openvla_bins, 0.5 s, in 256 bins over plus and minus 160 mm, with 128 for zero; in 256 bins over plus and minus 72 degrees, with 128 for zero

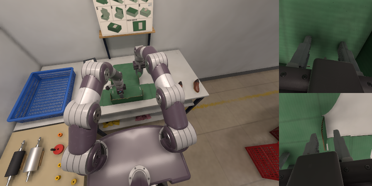R -4 -178 879, -2 46 89, 97 -19 12, 34. L -152 9 868, 0 54 84, 17 83 -54, 58. Base. Head -11 57. Camera 750, 0 -54 -84

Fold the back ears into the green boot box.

127 138 150 129 130 131 0 128 128 127 128 128 128 162 128 128 128 128 128
